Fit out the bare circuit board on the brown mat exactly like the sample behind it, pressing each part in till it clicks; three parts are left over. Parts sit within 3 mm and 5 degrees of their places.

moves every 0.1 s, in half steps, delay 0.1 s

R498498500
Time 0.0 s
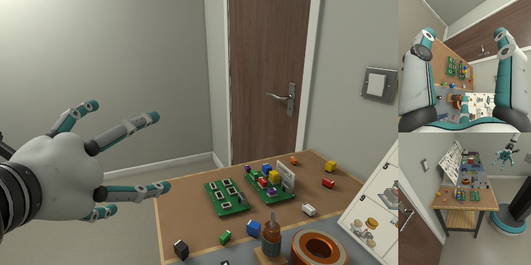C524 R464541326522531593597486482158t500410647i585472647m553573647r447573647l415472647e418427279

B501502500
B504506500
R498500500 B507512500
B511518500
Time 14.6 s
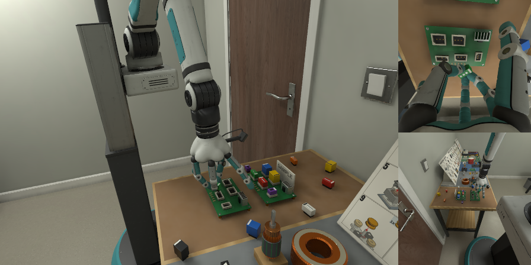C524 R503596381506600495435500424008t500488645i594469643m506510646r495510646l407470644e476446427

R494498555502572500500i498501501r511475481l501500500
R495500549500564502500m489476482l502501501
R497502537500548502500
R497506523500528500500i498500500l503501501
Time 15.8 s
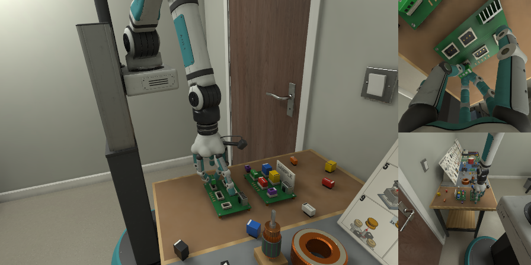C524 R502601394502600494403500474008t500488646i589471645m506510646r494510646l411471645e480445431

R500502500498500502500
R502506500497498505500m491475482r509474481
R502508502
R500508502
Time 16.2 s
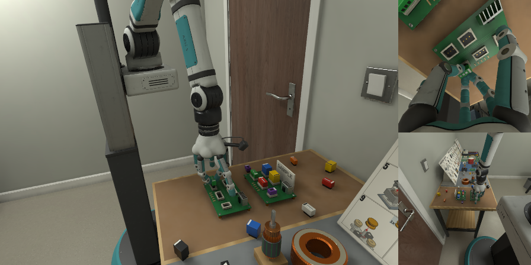C524 R502602393500600492404498473008t500488646i589471645m506510646r494510646l411471645e481445430

R498506502
R498506502
R500508502
R500510502m492475482r508474482
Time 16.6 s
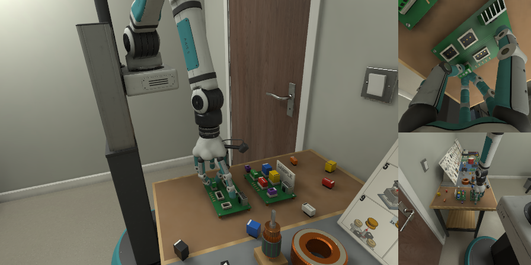C524 R502604393500600492404497473008t500488646i589471645m506510646r494510646l411471645e482447430

R498508502
R500510502
hold
hold
R500506502
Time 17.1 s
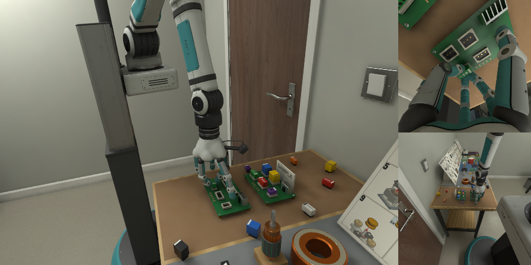C524 R502605393500600492404498473008t500488646i589471645m506510646r494510646l411471645e482448429

R500500502t500528478m493475483r507474482
R500496502
R500494502
R500492502
hold
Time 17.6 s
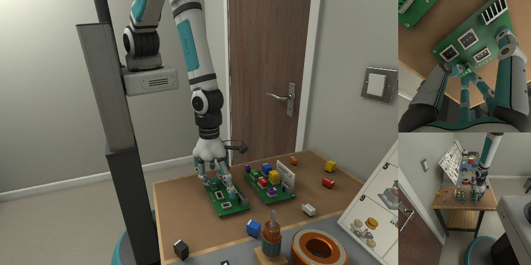C524 R502605393500600492404497473008t500488646i589471645m506510646r494510646l411471645e482447429

hold
R500494502t500516490m495488492r505487492
R500496500t500499500m500499500r500499500
Rm501500500r499500500
Rm501500500r500500499
Rt500500499m501500499r500500499
Rm501500499r500500499
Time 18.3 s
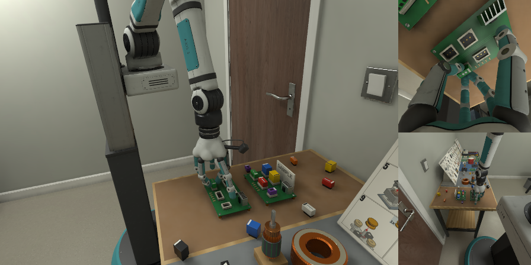C524 R502604393500600492404497473013t500485646i589471645m507512647r493512647l411471645e482447429

Rt500496499m503503499r498503499
Rr497503499
Rt500497500
R498496502i510497495l490497495
R500484500500496500500t500500501i516495490m501501501r499501501l487496492
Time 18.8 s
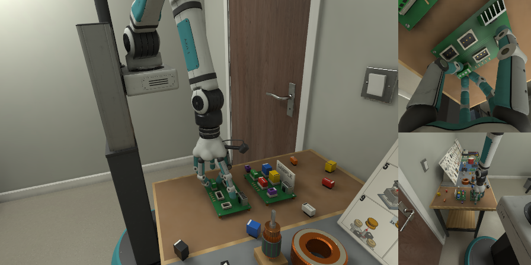C524 R503604393500600492404498473020t500481645i589471645m510515646r490515646l411471645e482447429

R501470496500490500500t500497501i516495489m503503501r497503501l487496492
R506466485500474500500t500493501i513496490m505506501r495505501l487496491
R512474472502458500500t500490500i510497492m506508500r494508500
R520486457504442501500t500489500m507509500r493509500l492497494
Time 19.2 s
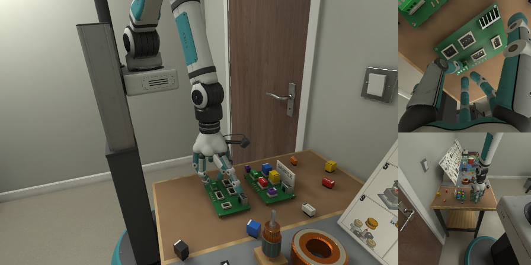C524 R503599392500600492407497464027t500478646i606465635m512517646r488517646l396466636e480444431

R523496448504430501500t500489500m507509500r493510500l495498495
R524498444502424502500t500489500i501500499m507510500r493510500
R526498444502420502500t500490500m507509500r494509500
R526498444502418502500t500494500i501500499l496499496
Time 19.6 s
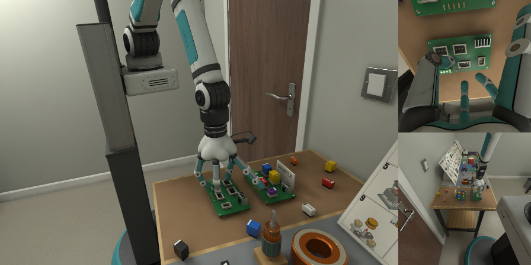C524 R508598381502600496435498424054t500464647i612464630m520528646r480528646l390464631e480447428

R526498442502420502500l496499496
R526498442502420502500m501501500r499501500
R526498444500420502500l496499496
R526498446500420502500l496499496
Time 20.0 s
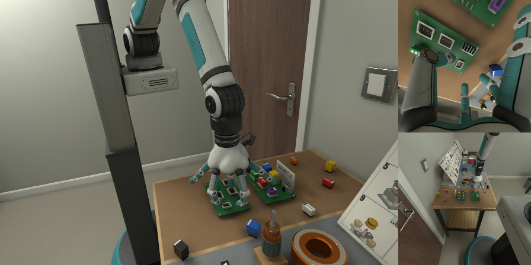C524 R515598366502600500498500400068t500458647i613464629m525534646r476534646l390465632e481457422

R524498446500424502500
R520498455498438502500
R513498468498454502500
R508498485498472500500
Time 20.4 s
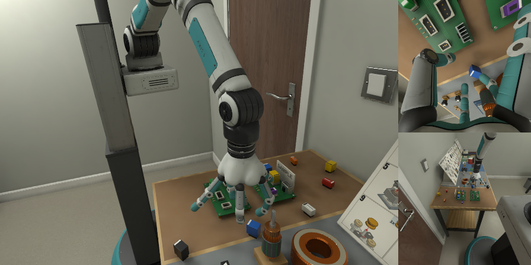C524 R520597356500600500544500410068t500458647i613464629m525534646r476534646l390465632e483463419

R505498493500488500500
hold
hold
R498498502498500498500
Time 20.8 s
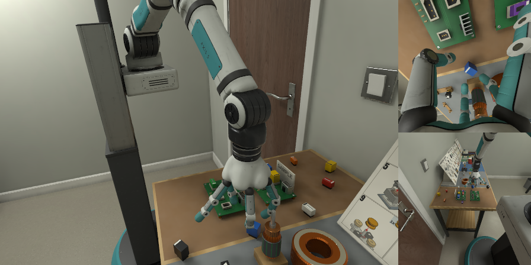C524 R521598354500600501555501417068t500458647i613464629m525534646r476534646l390465632e484465418

hold
hold
hold
R501508504500498500500
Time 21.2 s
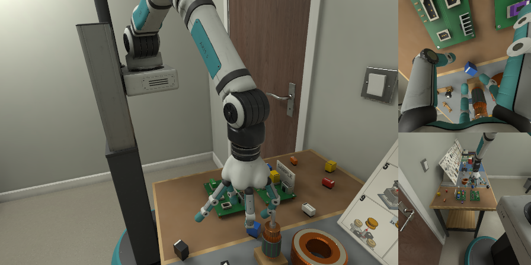C524 R521597354500600500555500417068t500458647i613464629m525534646r476534646l390465632e483464418

R501520504
R499526504500498500500
R498524502
R498522502
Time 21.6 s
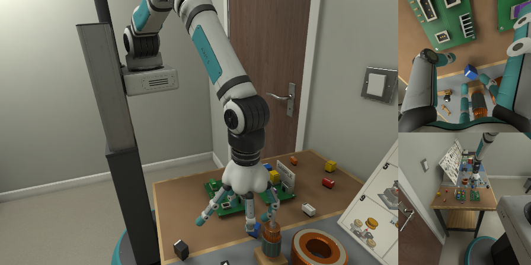C524 R521601354500600500557500418068t500458647i613464629m525534646r476534646l390465632e484467417

R500518502t500502500m499499500r501499500l497499497
R500508502
R498502502t500509497i497501503m495493498r505493498l499499499
R498500502t500502500i500499500m499498500r501498500l497499497
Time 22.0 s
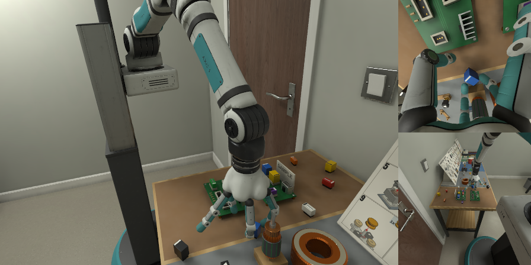C524 R521605354500600500557500418066t500460646i613464629m524533646r476533646l390465632e485470416

R498502500t500504501m498497501r502497501
Rt500504502i501500499m497496501r503496501
R500500502t500509500m494493500r505493500
R500500502t500505500m497496500r503496500
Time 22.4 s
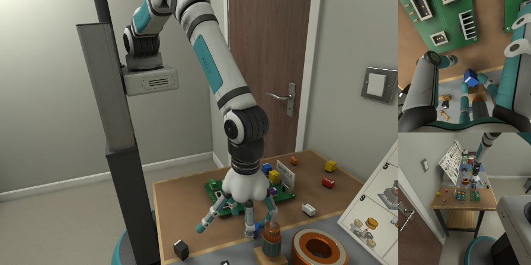C524 R521606354500600500557500418055t500465647i613463629m521529647r479529647l389464631e485470416

Rt500505500m497496500r503496500
Rt500504499m498497499r502497499l498499498
Rt500513494i496501504m492490495r507490495l501500500
Rt500520489i494502505m488484491r512485491l503501503
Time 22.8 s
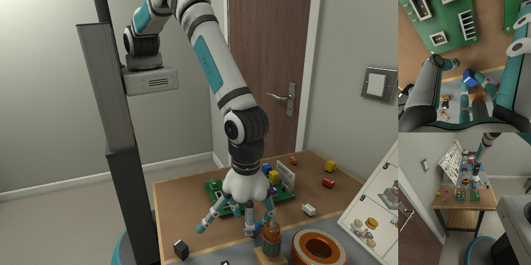C524 R521606354500600500557500418042t500473647i613464629m518524647r482524647l389464631e485470416

Rt500515491i494502505m490488492r510488492l506502505
Rt500507497i494502505m490492495r510493496l506502504
Rt500483509i506498495m501507504r498508505l495498496
Rt500479511m501509505r500512506l492497493
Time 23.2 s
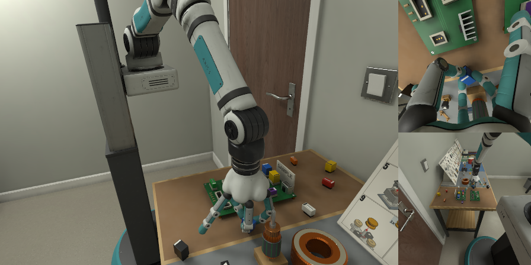C524 R521606354500600500557500418018t500490637i606466635m516514643r484512642l396466637e485470416

Rt500484507m501509504r500513505l492497493
R498496502t500496502m498507502r501509503
R498484502r502506501l497499497
R496470503500498500500t500502499m497503500
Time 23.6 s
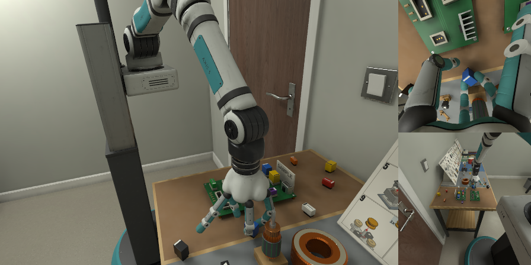C524 R521606354500600500557500418043t500471647i613464629m518523648r483524648l390464631e485470416

R489470508500490500500m497500499r503501499
R484478515500478500500m496498499r503498499
R506488515500460500500m496497499r503497499
R537494515500446500500r503496498
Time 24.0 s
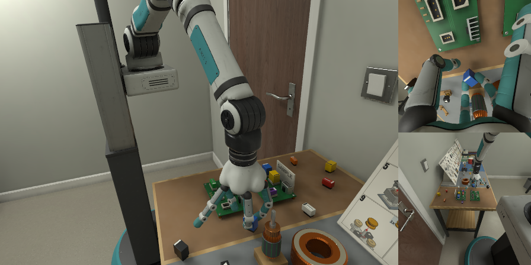C524 R519601356500600500563500423044t500473646i613464629m517526648r483527648l389464631e483465417

R550504513500448502500m496497498r504496498
R550508509500456500500m496496498r504496498
R533518507500470500500r505497498
R515526504500486500500m496497498r505497498
